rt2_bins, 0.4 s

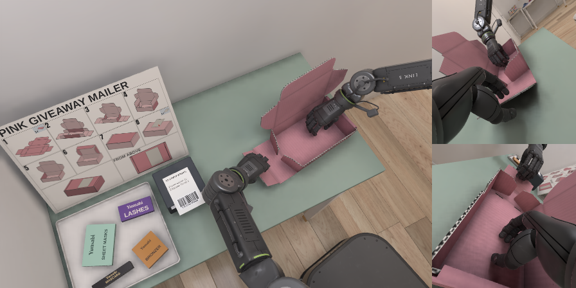R 571 -40 795, -5 3 -100, 20 98 2, 30, tips 13 18 104, 18 60 105, 4 59 105, -10 61 102, -23 62 92. L 563 221 832, 3 -28 -96, -14 95 -28, 27, tips 13 -20 105, 17 -58 105, 4 -59 105, -10 -59 102, -23 -61 92. Base. Camera 372 501 1738, 34 -24 -91, -58 -81 0

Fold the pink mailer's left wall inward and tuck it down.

0 128 128 128 128 128 128 162 128 128 128 128 128 128 128 128 128 128 128 128 128 128 128 127 108 137 129 128 128 171 128 128 128 128 128 128 128 128 128 128 128 128 128 128 128 128 128 128
